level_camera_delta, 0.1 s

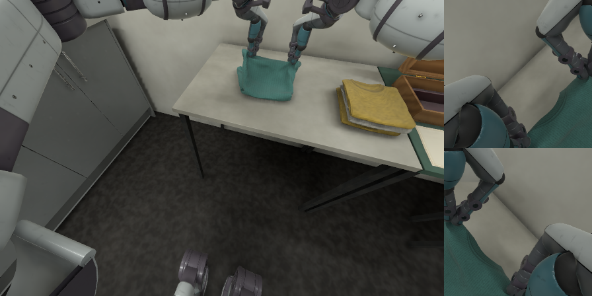R 287 300 631, 0 100 2, -7 -2 100, 0, tips 21 48 153, 30 62 155, 6 60 153. L 127 298 682, 1 100 1, -60 1 -80, 0, tips 21 -51 154, 32 -60 154, 6 -65 155. Base. Head 17 57. Camera 412, 0 84 55, 100 0 0

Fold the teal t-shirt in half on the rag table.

R498480492501500499500t505533486i499478490m501492496 L497480492501500499500t504466484i496520491m501512493 B500500500
